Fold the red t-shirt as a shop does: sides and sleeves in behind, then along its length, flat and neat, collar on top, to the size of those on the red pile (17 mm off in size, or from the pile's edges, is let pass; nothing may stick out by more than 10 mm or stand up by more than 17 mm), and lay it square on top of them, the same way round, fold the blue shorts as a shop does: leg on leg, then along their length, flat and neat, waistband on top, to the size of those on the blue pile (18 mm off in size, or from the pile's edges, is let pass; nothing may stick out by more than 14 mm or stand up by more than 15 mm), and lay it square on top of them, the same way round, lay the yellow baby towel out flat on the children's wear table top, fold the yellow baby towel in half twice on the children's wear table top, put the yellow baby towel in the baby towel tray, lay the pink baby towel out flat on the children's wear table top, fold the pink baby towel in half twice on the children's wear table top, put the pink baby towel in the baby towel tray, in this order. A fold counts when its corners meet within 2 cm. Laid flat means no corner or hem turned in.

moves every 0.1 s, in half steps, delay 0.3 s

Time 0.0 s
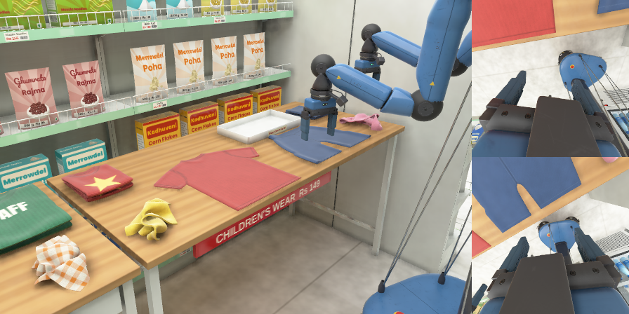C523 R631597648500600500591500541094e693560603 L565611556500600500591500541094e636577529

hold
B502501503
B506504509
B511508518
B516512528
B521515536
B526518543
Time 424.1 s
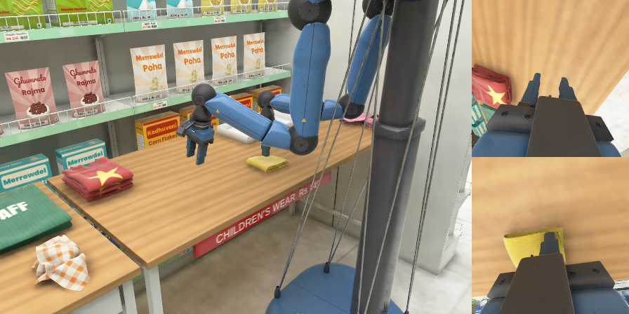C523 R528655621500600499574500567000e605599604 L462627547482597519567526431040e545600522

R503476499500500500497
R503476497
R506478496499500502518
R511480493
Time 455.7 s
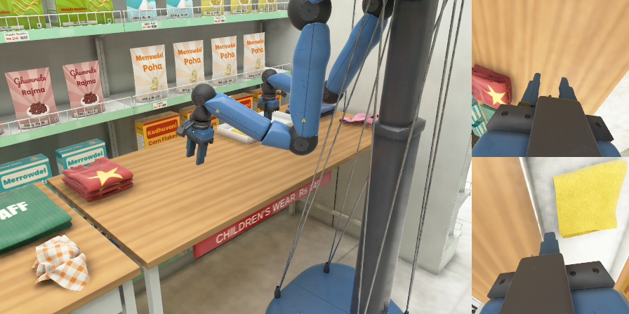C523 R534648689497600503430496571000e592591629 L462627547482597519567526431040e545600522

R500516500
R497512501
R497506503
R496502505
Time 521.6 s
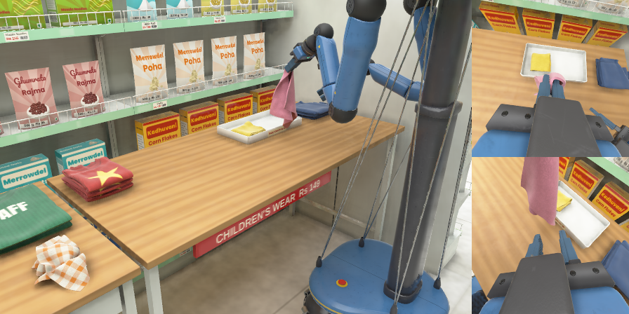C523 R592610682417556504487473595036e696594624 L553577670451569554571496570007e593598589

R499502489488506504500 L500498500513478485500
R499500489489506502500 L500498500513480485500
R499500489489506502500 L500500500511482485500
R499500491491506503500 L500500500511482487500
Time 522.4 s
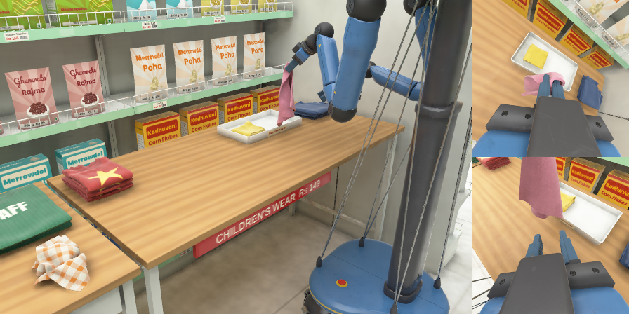C523 R592611677415553502496489599036e700593622 L554577670450570552545470584007e593598591

R500500494493504502500 L502500501510486491500
R500500494493504502500 L500500500508488490500
R500500494493504502500 L500498500508490490500
R500500494495504503500 L500498500507490492500
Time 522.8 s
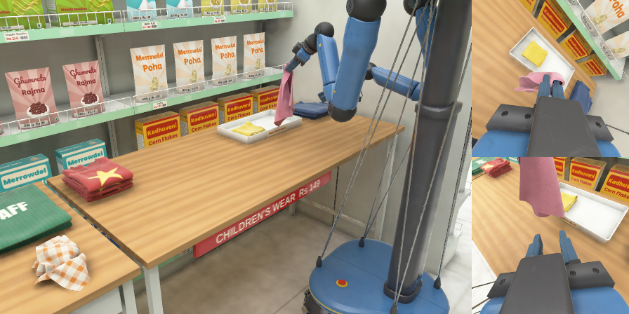C523 R592611676414551501499496600036e701592622 L554577670450570551532460586007e593598591

R499500496497502501500
hold
hold
hold
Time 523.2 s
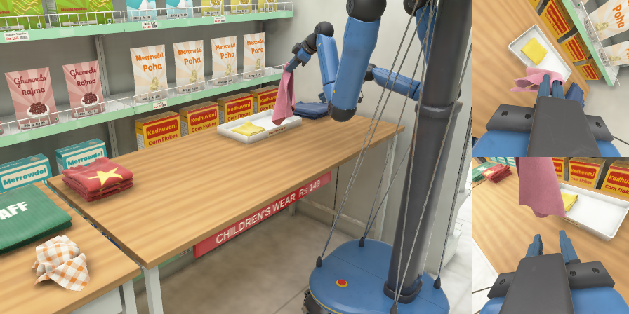C523 R592611674413550501502500600036e703591622 L554577670451571551523454586007e593598592

hold
hold
hold
hold
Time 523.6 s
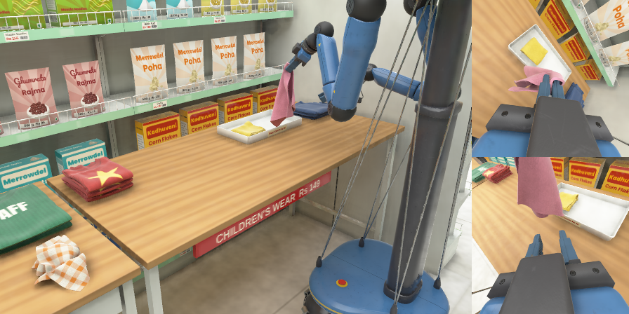C523 R592611675413550501502500600036e703591622 L554577670451571551523455586007e593598592

hold
hold
hold
hold
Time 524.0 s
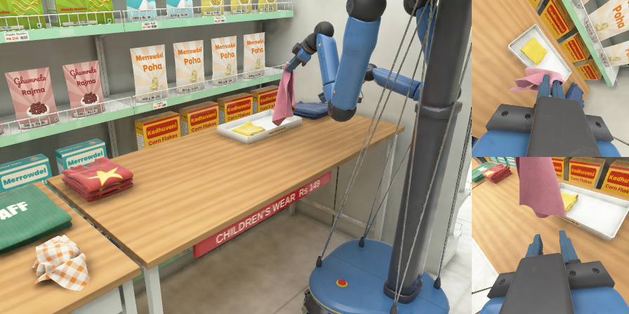C523 R592611675413550501502500600036e703591622 L554577670451571551523455586007e593598592

hold
hold
hold
hold
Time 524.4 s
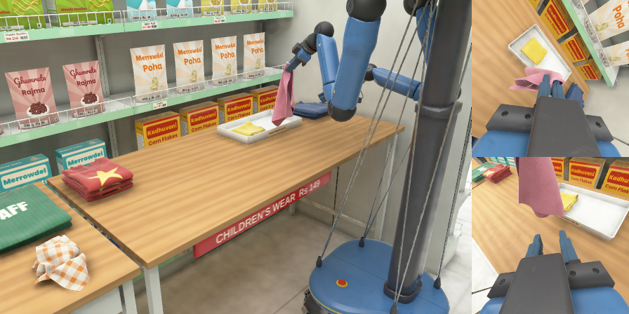C523 R592611675413550501502500600036e703591622 L554577670451571551523455586007e593598592

hold
hold
hold
hold
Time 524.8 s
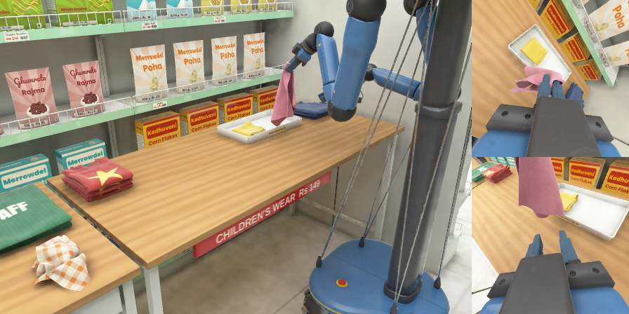C523 R592611675413550501502500600036e703591622 L554577670451571551523455586007e593598592

hold
hold
hold
hold
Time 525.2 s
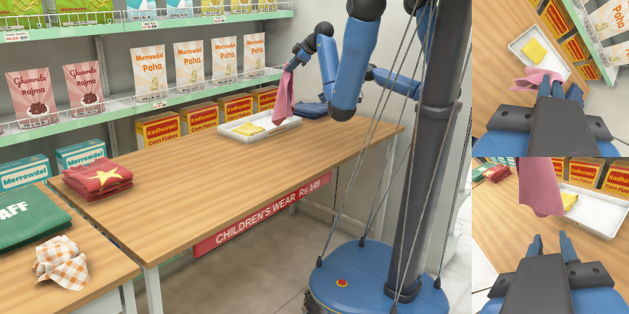C523 R592611675413550501502500600036e703591622 L554577670451571551523455586007e593598592

hold
hold
hold
hold
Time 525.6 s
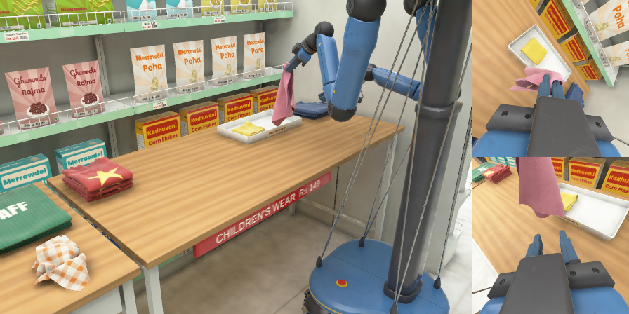C523 R592611675413550501502500600036e703591622 L554577670451571551523455586007e593598592

hold
hold
hold
hold
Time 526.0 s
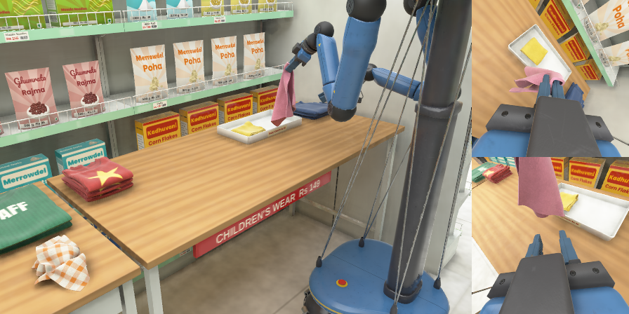C523 R592611675413550501502500600036e703591622 L554577670451571551523455586007e593598592

hold
hold
L500500500503494497500
L501500503507488492500
L501498503510486491500
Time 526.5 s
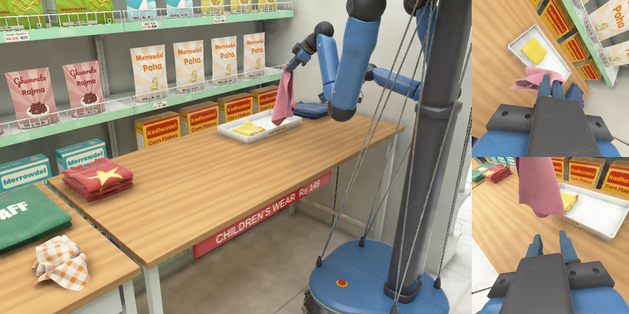C523 R592611675413550501502500600036e703591622 L554577670451571551523455586007e593598592

L501498503512486489500
L501500503513484487500
L501500503513482487500
L501498504513480485500
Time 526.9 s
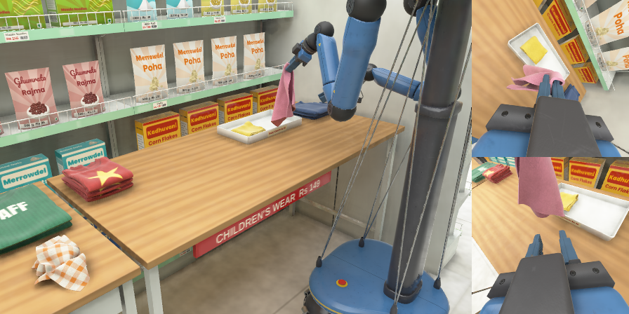C523 R592611675413550501502500600036e703591622 L554577671451571551513449585007e593597592

L503498505515478486500
L503500505516478484500
L501500503516478484500
L501498503516478484500
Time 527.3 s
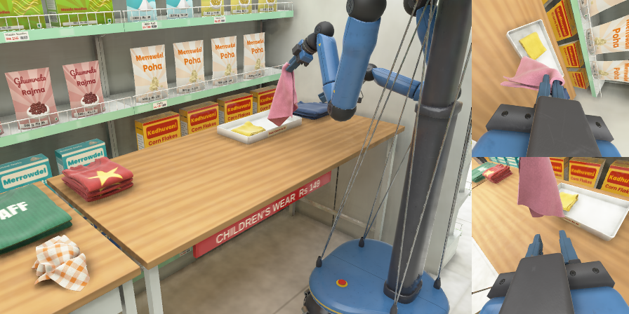C523 R592611674413550501502500600036e703591622 L554577671451571551495440580007e593597593

L501500504516478484500
L501500504516478484500
L503500505514478484500
L503498505514480484500
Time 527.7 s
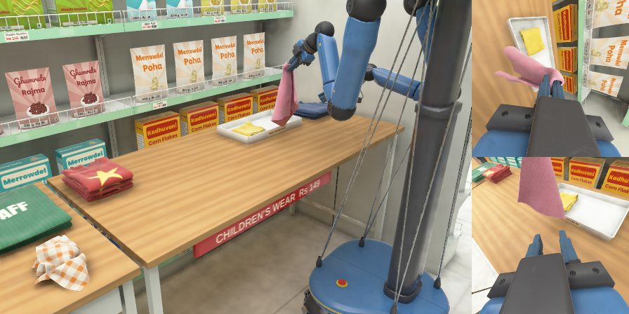C523 R592611674413550501502500600036e703591622 L555577673451571551472432567007e593597593

L501498503513480485500
L501500503513482487500
L501500503512484489500
L501498503510486491500
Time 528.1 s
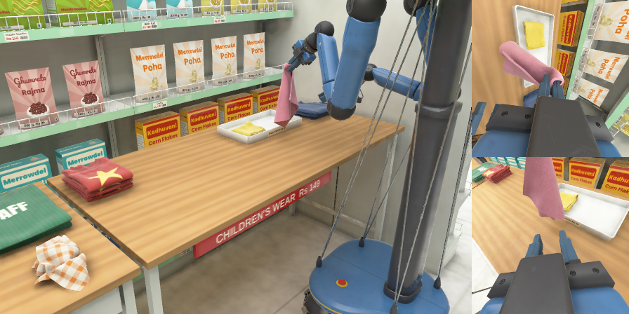C523 R592611675413550501502500600036e703591622 L555577674451571550453430554007e593597594

L501498503507490492500
hold
L500500500502498501500
hold
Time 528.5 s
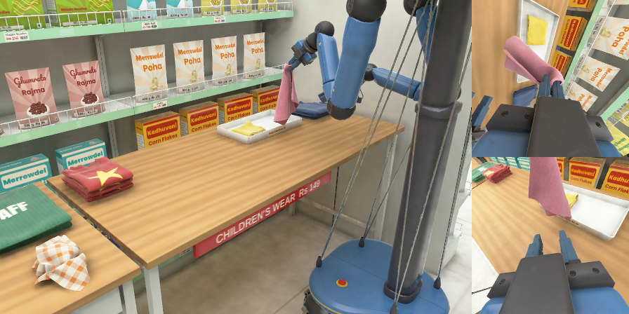C523 R592611674413550501502500600036e703591622 L555577674451571550443430544007e593597595

L501500498500500500500
hold
hold
hold
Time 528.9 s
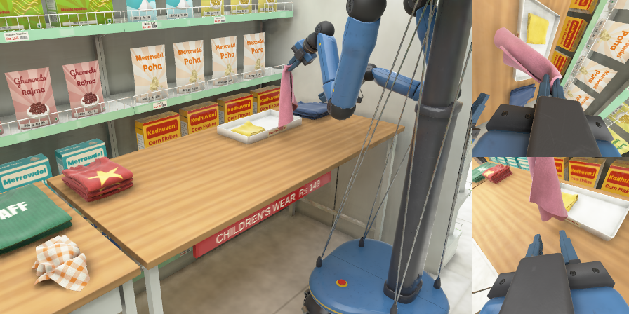C523 R592611675413550501502500600036e703591622 L555577674451571551442430542007e593597595

hold
hold
hold
hold
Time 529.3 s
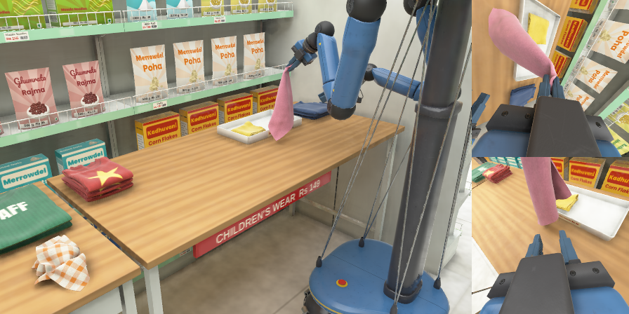C523 R592611675413550501502500600036e703591622 L555577674451571551442430542007e593597594

hold
hold
hold
hold
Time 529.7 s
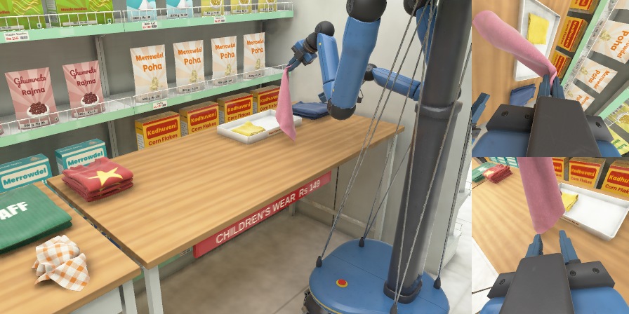C523 R592611674413550501502500600036e703591622 L555577674451571551442430542007e593597594

hold
hold
hold
hold
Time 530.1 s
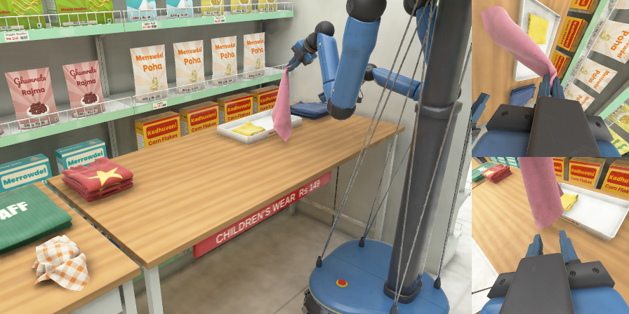C523 R592611675413550501502500600036e703591622 L555577674451571551442430542007e593597594

hold
hold
hold
hold
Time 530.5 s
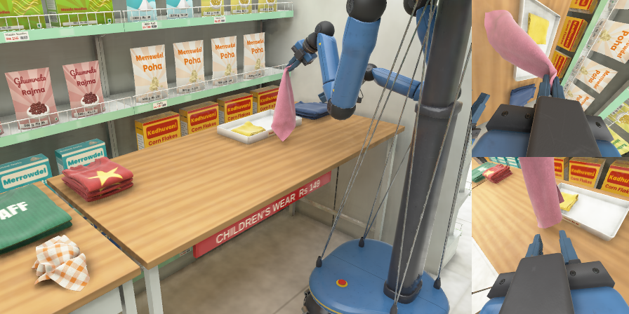C523 R592611675413550501502500600036e703591622 L555577674451571551442430542007e593597594

hold
hold
hold
hold
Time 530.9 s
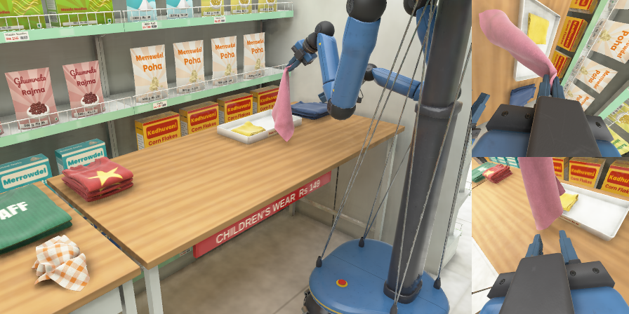C523 R592611675413550501502500600036e703591622 L555577674451571551442430542007e593597594

hold
hold
hold
hold
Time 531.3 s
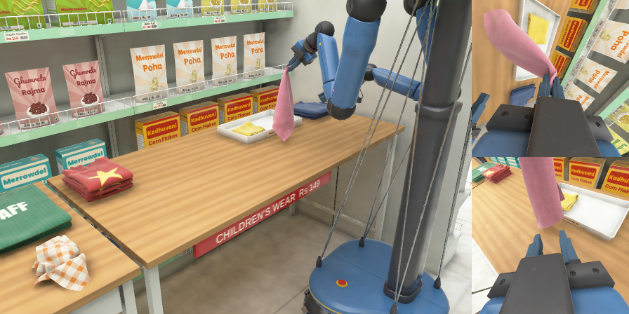C523 R592611675413550501502500600036e703591622 L555577674451571551442430542007e593597594

hold
hold
hold
hold
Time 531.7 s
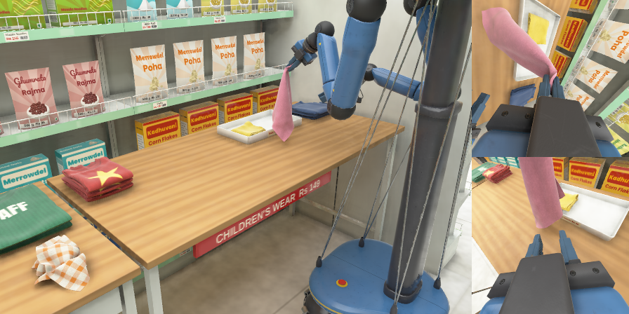C523 R592611675413550501502500600036e703591622 L555577674451571551442430542007e593597594

hold
hold
hold
hold
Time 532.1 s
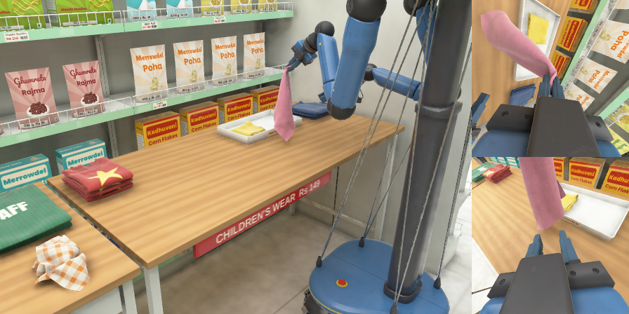C523 R592611675413550501502500600036e703591622 L555577674451571551442430542007e593597594

hold
hold
hold
hold
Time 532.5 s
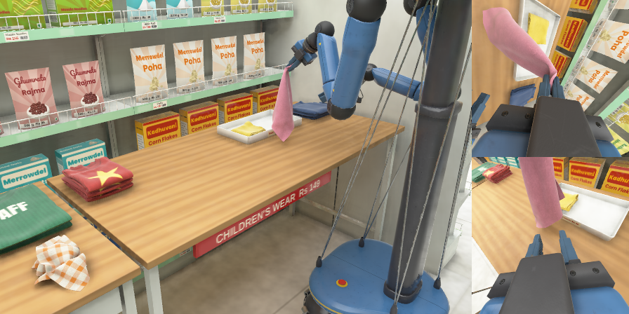C523 R592611675413550501502500600036e703591622 L555577674451571551442430542007e593597594

hold
hold
hold
hold
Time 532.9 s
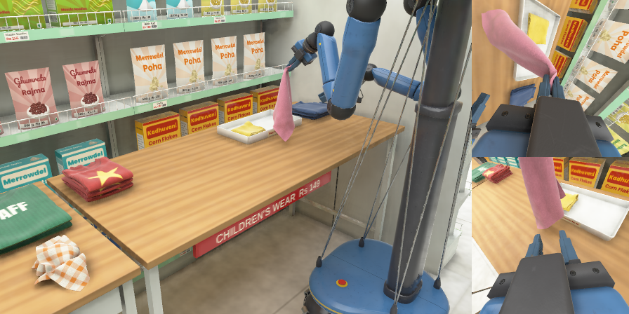C523 R592611675413550501502500600036e703591622 L555577674451571551442430542007e593597594

hold
hold
hold
hold
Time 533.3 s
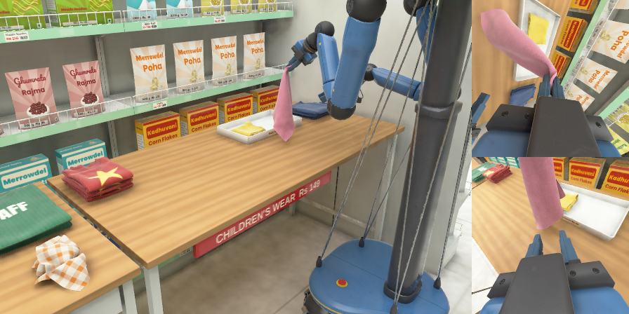C523 R592611675413550501502500600036e703591622 L555577674451571551442430542007e593597594

hold
hold
hold
hold
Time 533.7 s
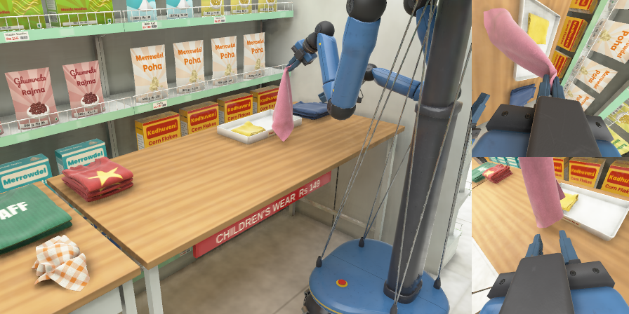C523 R592611675413550501502500600036e703591622 L555577674451571551442430542007e593597594

hold
hold
hold
hold
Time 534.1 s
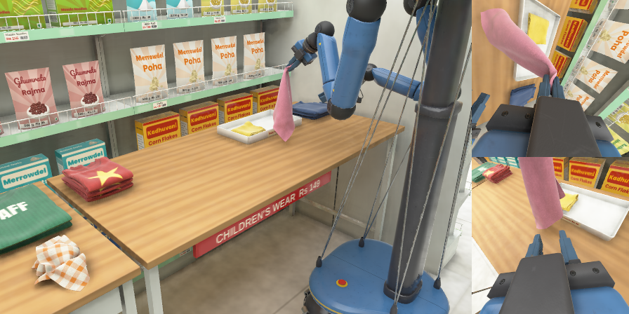C523 R592611675413550501502500600036e703591622 L555577674451571551442430542007e593597594

hold
hold
hold
hold
